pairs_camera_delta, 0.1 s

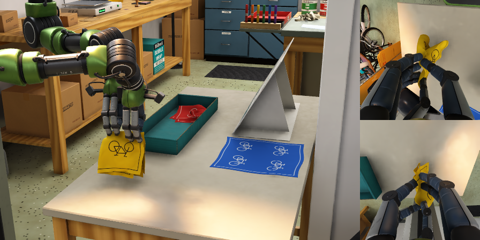R -117 41 1346, 2 94 34, -29 33 -90, 0, tips 0 -10 147, 12 6 148, -12 7 148. L -180 27 1364, -1 97 -23, 26 22 94, 0, tips 0 10 145, 12 -3 146, -12 -4 147. Base. Camera 621, -1 -94 -34

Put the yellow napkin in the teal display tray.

R: position x=-1 y=-20 z=-6 rotation rx=+0.0 ry=+1.4 rz=+0.6 thumb thumb_x=+0 thumb_y=+12 thumb_z=-5 index index_x=+0 index_y=-11 index_z=-4 middle middle_x=+0 middle_y=-8 middle_z=-3 | L: position x=-1 y=-19 z=-4 rotation rx=+0.0 ry=+1.4 rz=+0.6 thumb thumb_x=+0 thumb_y=-8 thumb_z=-3 index index_x=+0 index_y=+6 index_z=-2 middle middle_x=+0 middle_y=+7 middle_z=-3 | base forward=+0 left=+0 turn_left=+0.0
